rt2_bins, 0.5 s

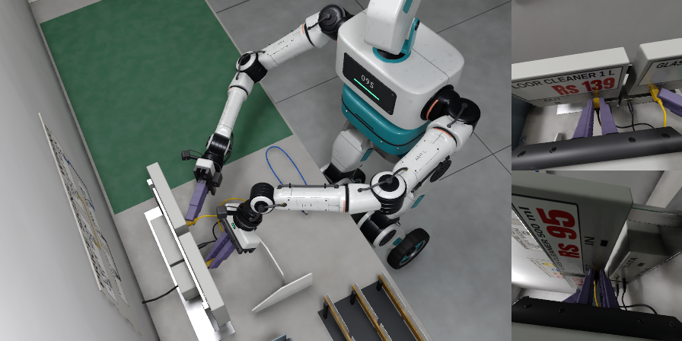R 731 -72 118, 80 60 0, -1 0 -100, 12. L 757 80 132, 63 -11 -77, -18 -98 -1, 14. Base. Camera 934 684 1522, -27 -46 -85, -79 60 -8

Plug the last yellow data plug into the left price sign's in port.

0 122 129 128 128 128 128 254 122 130 129 128 128 129 254 128 128 128
